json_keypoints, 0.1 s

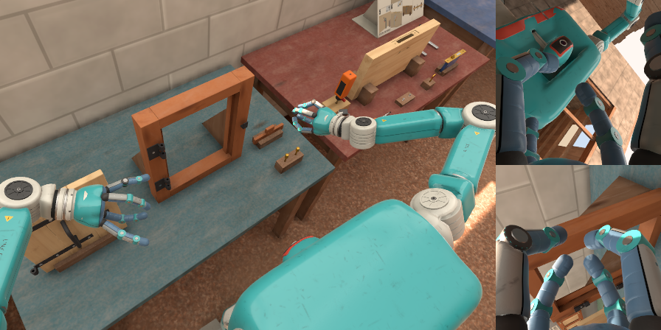R 505 -285 312, 88 25 -40, -44 74 -51, 25, tips 0 -23 122, 16 0 122, 0 16 122, -16 0 122. L 377 254 433, -40 -87 -28, 91 -41 -3, 126, tips 0 74 123, 31 0 123, 0 -73 123, -5 0 122. Camera 43 304 1078, 41 -38 -83, -54 -83 11
{"right": {"points": [399.2, -315.2, 359.6, 514.9, -301.3, 323.3, 494.7, -267.8, 300.0], "thumb": [0.0, -22.6, 122.5], "index": [16.3, 0.0, 121.6], "middle": [0.0, 16.3, 121.6], "ring": [-16.3, 0.0, 121.6]}, "left": {"points": [425.2, 357.8, 466.7, 443.2, 223.4, 430.2, 310.2, 283.7, 434.9], "thumb": [0.0, 73.9, 123.1], "index": [31.4, 0.0, 122.8], "middle": [0.0, -72.8, 123.1], "ring": [-5.4, 0.0, 122.4]}}

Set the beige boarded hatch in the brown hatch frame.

{"right": {"points": [397.7, -326.0, 318.9, 518.4, -314.4, 301.9, 500.6, -283.1, 268.2], "thumb": [0.0, -21.3, 123.1], "index": [20.9, 0.0, 123.7], "middle": [0.0, 20.9, 123.7], "ring": [-21.0, 0.0, 123.7]}, "left": {"points": [416.0, 392.3, 422.7, 447.4, 259.2, 390.5, 309.9, 300.4, 417.7], "index": [31.1, 0.0, 122.8], "ring": [-5.8, 0.0, 122.4]}}
